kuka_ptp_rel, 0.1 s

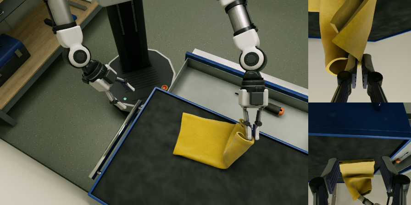R joints 136 -2 98 70 -32 -111, 653 -129 1055, 36 48 -80, -80 60 0, 60. L joints 109 1 42 54 -18 -68, 914 200 1087, 80 -25 -55, 34 94 7, 6. Torso joints 700. Camera 1087 -117 1766, -47 9 -88, 28 96 -5

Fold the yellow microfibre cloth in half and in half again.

R: PTP_REL {A1 0.02, A2 0.02, A3 0.04, A4 0.02, A5 0.01, A6 -0.05}
L: PTP_REL {A1 0.70, A2 -0.21, A3 0.84, A4 -0.58, A5 -0.33, A6 0.76}
L: GRIP(7.2)
